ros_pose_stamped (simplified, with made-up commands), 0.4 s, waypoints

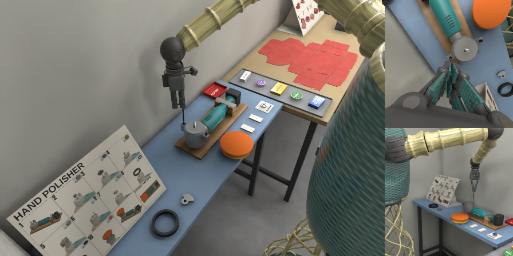R 741 -116 210, -1 0 -100, -69 72 1, 4. Base. Camera 162 527 929, 44 -55 -71, -80 -59 -4
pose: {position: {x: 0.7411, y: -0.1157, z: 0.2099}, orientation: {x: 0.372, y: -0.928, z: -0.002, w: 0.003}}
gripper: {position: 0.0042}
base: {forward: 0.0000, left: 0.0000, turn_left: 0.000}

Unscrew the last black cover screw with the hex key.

pose: {position: {x: 0.7434, y: -0.1196, z: 0.2100}, orientation: {x: 0.229, y: -0.974, z: -0.002, w: 0.003}}
gripper: {position: 0.0000}
base: {forward: 0.0000, left: 0.0000, turn_left: -0.001}
